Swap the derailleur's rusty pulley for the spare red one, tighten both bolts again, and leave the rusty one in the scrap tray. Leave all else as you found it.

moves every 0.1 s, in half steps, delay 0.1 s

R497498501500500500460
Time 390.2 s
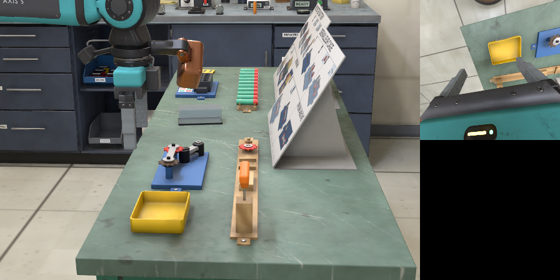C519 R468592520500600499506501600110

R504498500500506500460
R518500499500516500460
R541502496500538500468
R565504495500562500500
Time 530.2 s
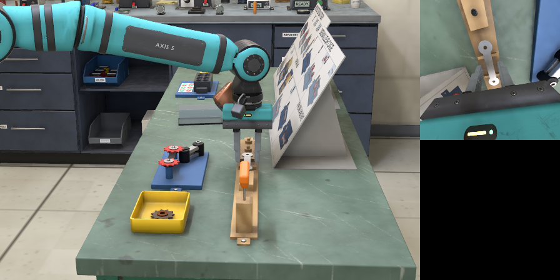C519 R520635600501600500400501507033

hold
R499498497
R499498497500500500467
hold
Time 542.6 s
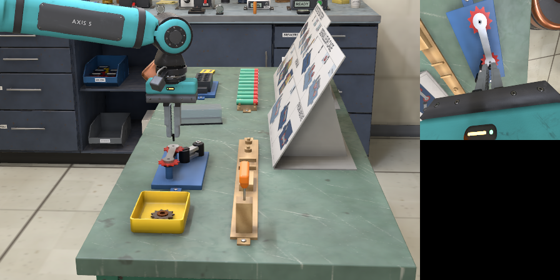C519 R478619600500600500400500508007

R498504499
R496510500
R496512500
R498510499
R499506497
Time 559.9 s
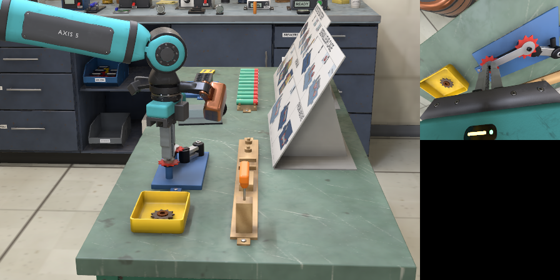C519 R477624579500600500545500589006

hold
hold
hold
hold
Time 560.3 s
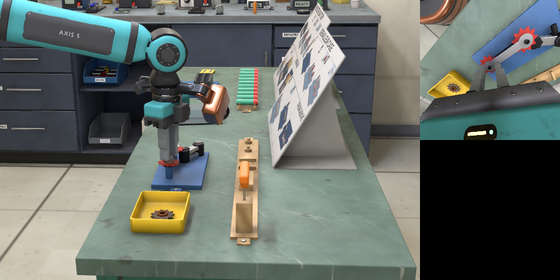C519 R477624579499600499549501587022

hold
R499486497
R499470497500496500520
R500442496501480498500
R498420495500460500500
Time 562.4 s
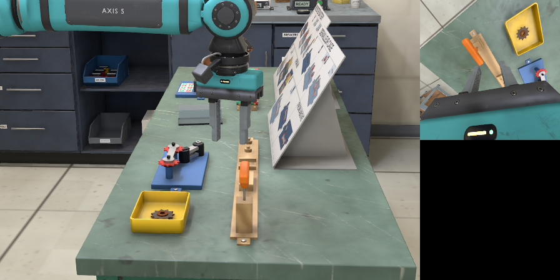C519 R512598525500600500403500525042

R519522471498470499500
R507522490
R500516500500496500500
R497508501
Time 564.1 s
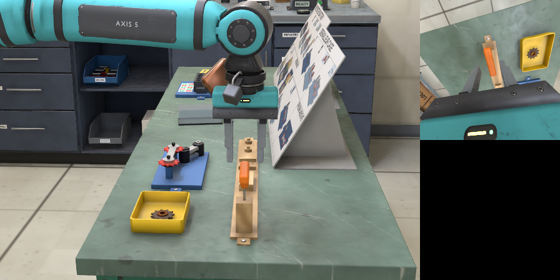C519 R515603519501600500400501507042

hold
R497510503
R496526505
R498546504
R499558502
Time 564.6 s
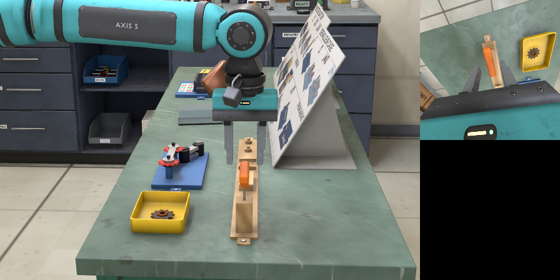C519 R515606519501600500400501507042

R502560501
R499552502
R498536504
R497522501
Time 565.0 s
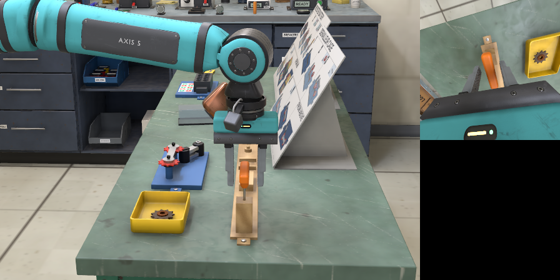C519 R515617520500600500400500507042

R496510500
hold
hold
hold
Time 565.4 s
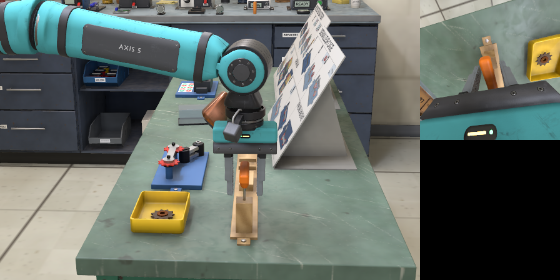C519 R515619520501600500400501507042

R497498501500500500460
R497498501500500500460
R497498501500500500460
R499496502500500500479
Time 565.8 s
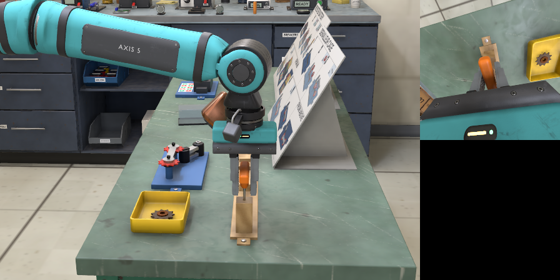C519 R515620520500600500400500507016

hold
hold
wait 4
R497486501
R496472500
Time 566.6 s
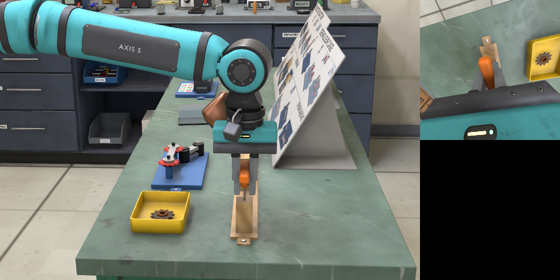C519 R515619520500600500400500507016

R495444502
R495424502
R496414500
R495418502500498500500
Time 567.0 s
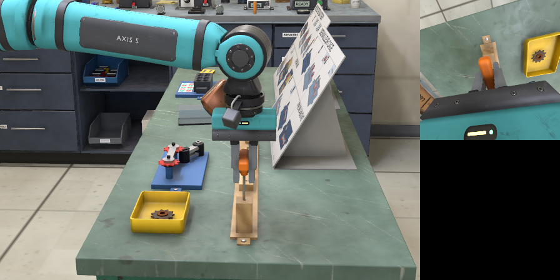C519 R515609520501600500400501507016

R493434512500492500500
R488448529500484500500
R478464556500474500500
R468474582500466500500
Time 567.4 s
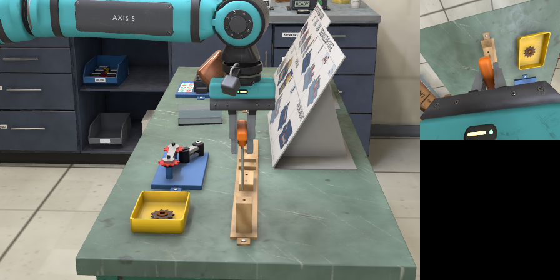C519 R513598523501600500400501501016

R453486600500460500500
R448494608500458500500
R443496613500458500500
R444492617500456500500
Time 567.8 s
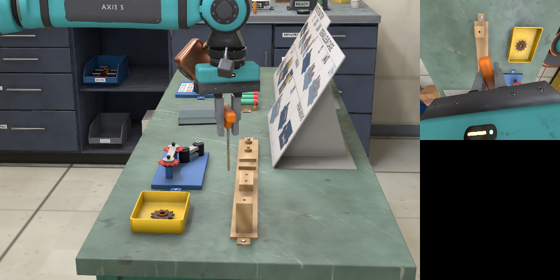C519 R505596540501600500403501476016

R442490621502456501500
R445492620502456501500
R446496616502456501500
R450496613500456500500
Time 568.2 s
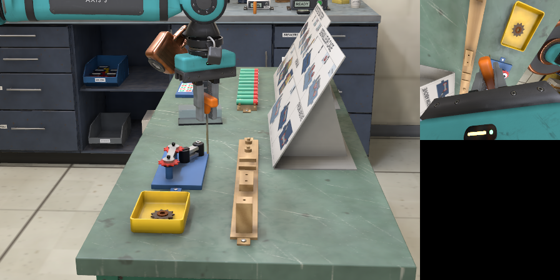C519 R495595562501600500413501451016

R450498613502456501500
R452496614502456501500
R450500613501456503500
R451502610502458501500
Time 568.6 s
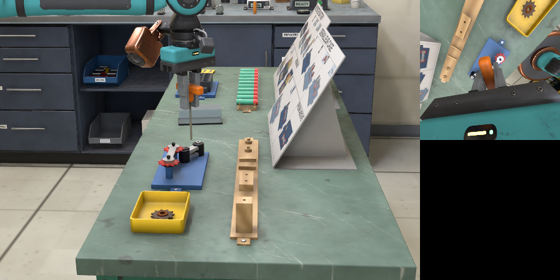C519 R486595582501600500430501429016

R457512597502464501500
R464520576502470501500
R477526544500478500500
R487524521500486500500
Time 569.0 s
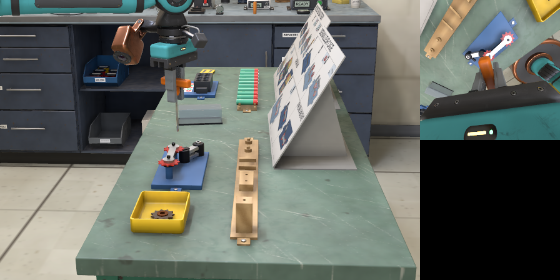C519 R479598599500600500448500415016

R496516505
R497508501
hold
hold
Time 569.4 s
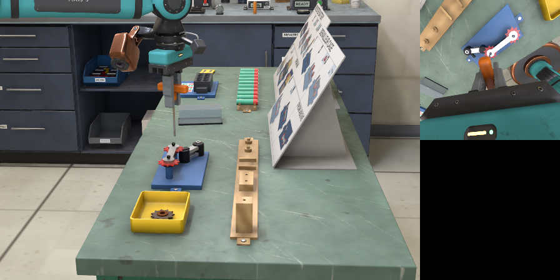C519 R478601600500600500451500413016

hold
hold
R498498499
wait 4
R497498497
hold
hold
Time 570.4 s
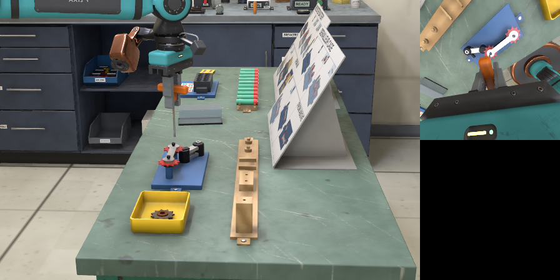C519 R478602600500600500451500413016

hold
R496504498
R494510498
R494514498
R496512498
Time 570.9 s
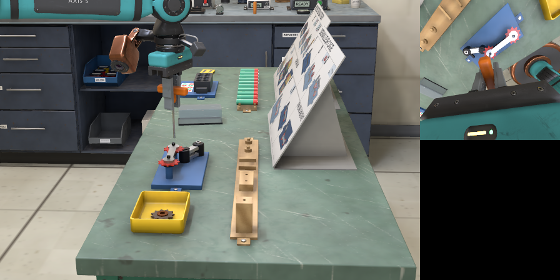C519 R477603600500600500451500413016

R496512498
R496510498
R496506498
R498502499
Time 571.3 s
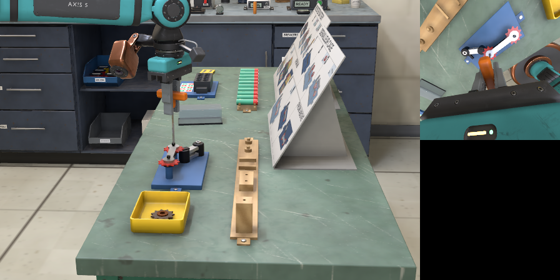C519 R477606600500600500451500413016

hold
hold
R498500499500546500500
R500498500501592498500
R500498500501626498500
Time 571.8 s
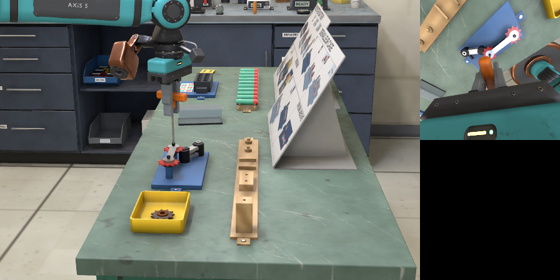C519 R477606600500600500439500421016

R500498500503630499500
R501498498503630499500
R501498498501630498500
R499498497501630498500
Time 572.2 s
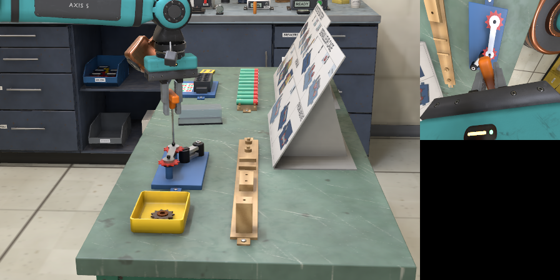C519 R478606600500600500400500491016

R499498497499630497500
R499500497501630498500
R499500497500630500500
R500500496500630500500
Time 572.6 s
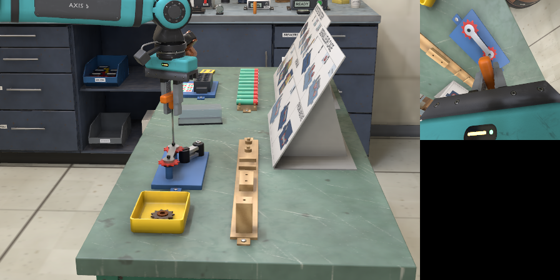C519 R478606600500600500425500567016

R500500496498630499500
R497500497498630499500
R497500497498630499500
R497500497498630499500
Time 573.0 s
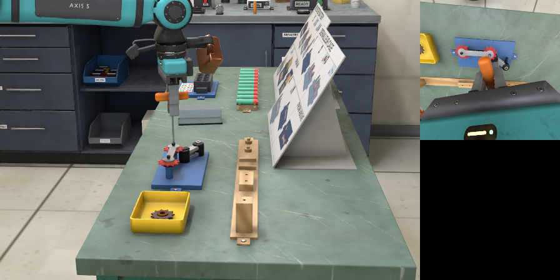C519 R479606600500600500498500600016

R497500497500630500500
R497498497499630502500
R498498495500630500500
R498500495499630502500
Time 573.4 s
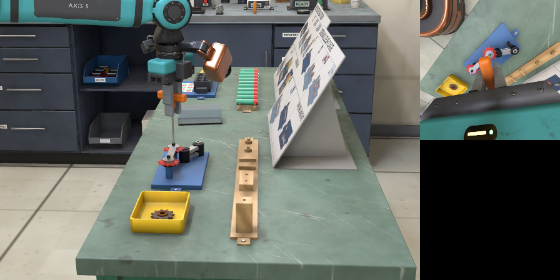C519 R479606599500600500572500569016

R496500494498630499500
R497500497497630501500
R496500498497630501500
R496500498499630502500
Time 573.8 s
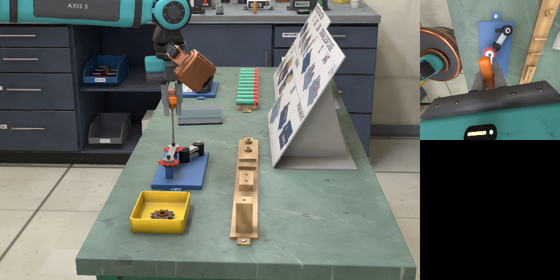C519 R478606598500600501600500494016

R496498498498620499500
R499496497498570499500
R499492497498514499500
R501488498500472500500
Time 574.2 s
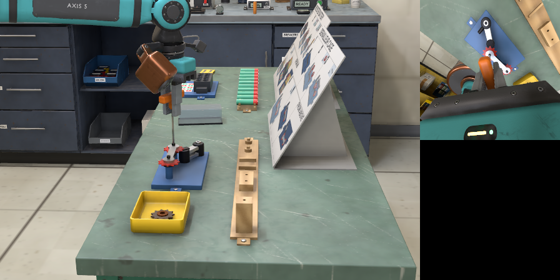C519 R478606599500600500578501437016

R499484497500454500500
R499486497499424497500
R498492499500396500500
R498496499500376500500
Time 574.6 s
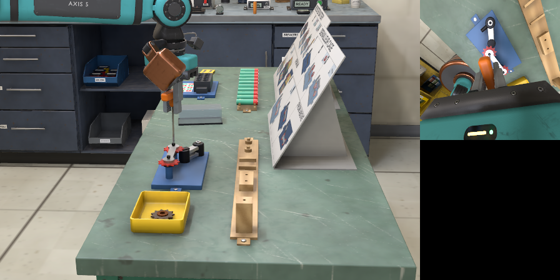C519 R478604598500600500595500468016

R498498499500370500500
R498498499501368498500
R498498499501368498500
R500496500501368498500
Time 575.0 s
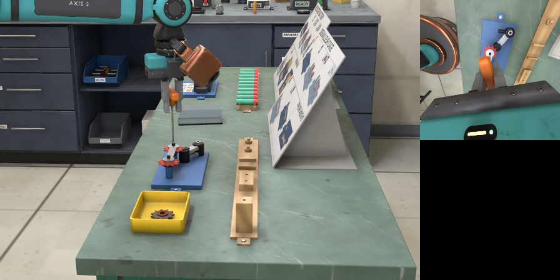C519 R478604599499600499588501547016

R498496499500368500500
R497496501500368500500
R497498501500368500500
R499498502500368500500
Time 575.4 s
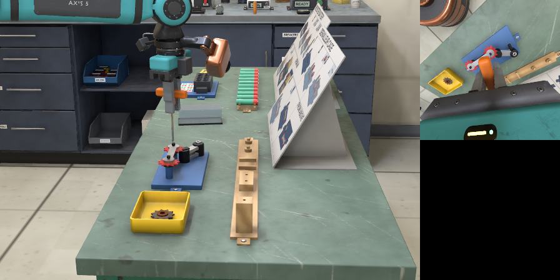C519 R479604599500600499524501597016

R499498502502368501500
R497498501502368501500
R496496500502368501500
R496496500500368500500
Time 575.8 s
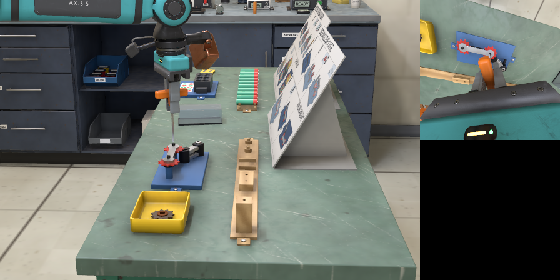C519 R478604600501600499444501583016

R496496498500368500500
R496498498499370502500
R496498498499370502500
R496498498499368502500
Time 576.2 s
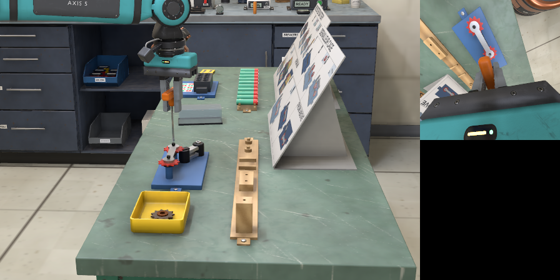C519 R478604600501600500401501515016

R496498498500368500500
R494498498500368500500
R496498498500368500500
R496498498500368500500
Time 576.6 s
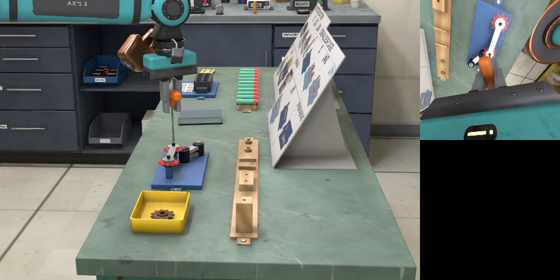C519 R477604600501600500423501437016

R499498497498374499500
R499500497498402499500
R499504497498436499500
R498508499500468500500
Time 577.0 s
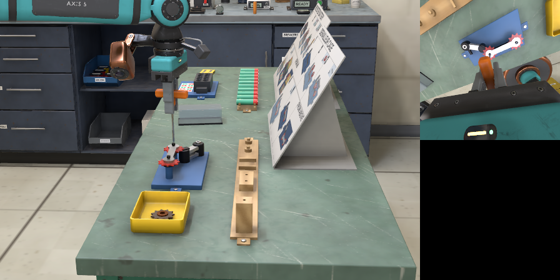C519 R477604599501600500484501401016

R496508498500488500500
hold
hold
hold
